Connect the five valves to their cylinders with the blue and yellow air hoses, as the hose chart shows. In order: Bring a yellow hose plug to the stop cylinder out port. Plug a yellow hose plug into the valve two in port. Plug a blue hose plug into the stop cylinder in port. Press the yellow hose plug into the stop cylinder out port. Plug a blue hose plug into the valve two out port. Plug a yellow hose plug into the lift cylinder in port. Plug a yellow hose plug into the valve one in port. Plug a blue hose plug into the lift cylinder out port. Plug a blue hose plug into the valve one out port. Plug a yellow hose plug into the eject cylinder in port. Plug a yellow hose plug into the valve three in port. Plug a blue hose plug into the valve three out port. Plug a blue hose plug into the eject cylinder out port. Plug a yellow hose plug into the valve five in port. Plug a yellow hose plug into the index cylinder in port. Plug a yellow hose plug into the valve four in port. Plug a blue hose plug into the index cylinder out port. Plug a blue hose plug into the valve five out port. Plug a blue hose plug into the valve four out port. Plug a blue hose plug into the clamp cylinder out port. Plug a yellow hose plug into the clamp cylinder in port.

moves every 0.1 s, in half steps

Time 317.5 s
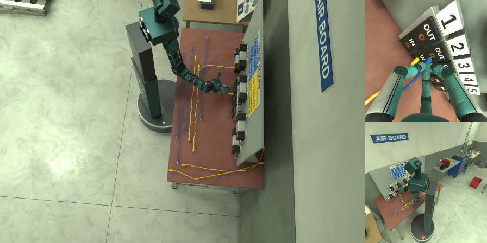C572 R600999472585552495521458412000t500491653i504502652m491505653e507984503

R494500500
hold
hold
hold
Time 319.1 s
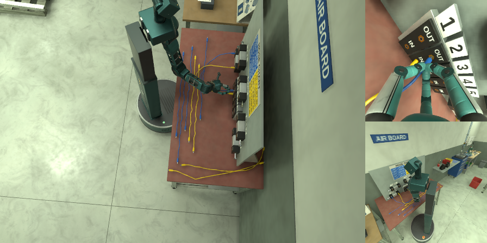C572 R601999472587549497522456413000t500491653i504502652m491505653e508983502

R511500500
R512498498
hold
R506500500
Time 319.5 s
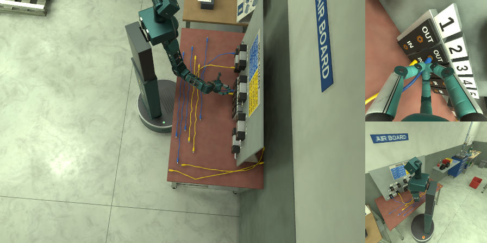C572 R602999472587549497522457413000t500491653i504502652m491505653e508983502

hold
R506500500
hold
hold
R506502500t500507497i494497496m509495495
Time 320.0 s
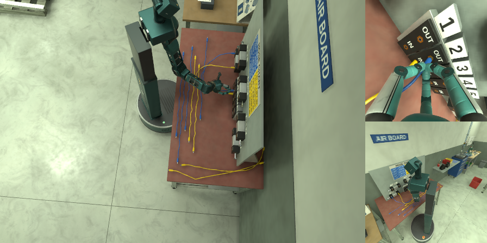C572 R602999472587549497522457413000t500491653i504502652m491505653e508983502

R507504498t500503498i499500498m505497497
Rt500499499i505503500m500500499
R509502499t500498500i506504501m499501499
R511502500t500498500
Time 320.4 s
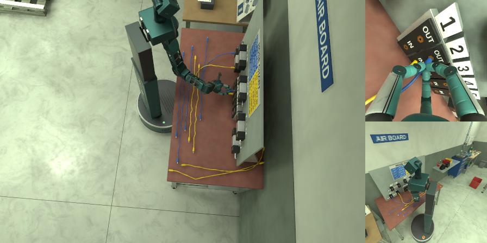C572 R603999472587549497522457413005t500489653i508505652m490506653e509983502

R511500500
R513500499t500499500
R513502499
R513502499
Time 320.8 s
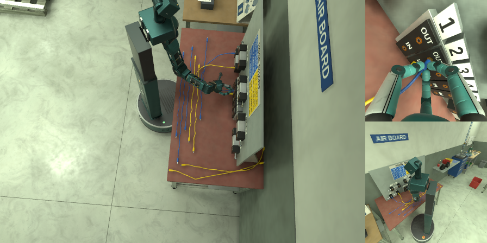C572 R604999472587549497522457413009t500487653i510506653m489506653e510982501

R512500498t500501499
Rm501499499
R509502499t500502499
Rt500503499m502499499
Rt500502499i498499499
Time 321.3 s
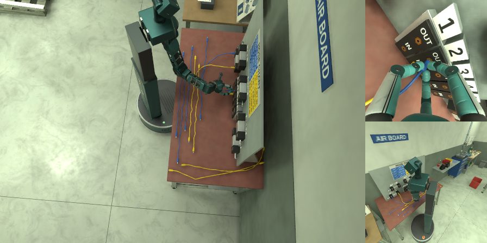C572 R605999472587549497522457413010t500486653i510506653m488507652e510982501

Rt500505498i493496496m507496497
Rt500506497i492495495m508496496
Ri494496497
hold
Ri499499500
R511500500
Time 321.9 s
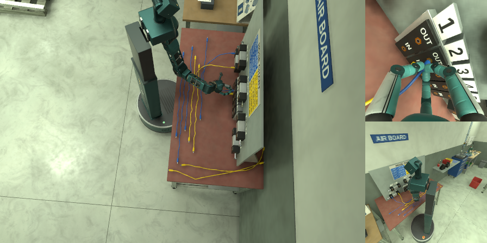C572 R605999472587549497522457413004t500487652i504502649m489506652e510982501

R513498499
R513498499
R513500499
hold
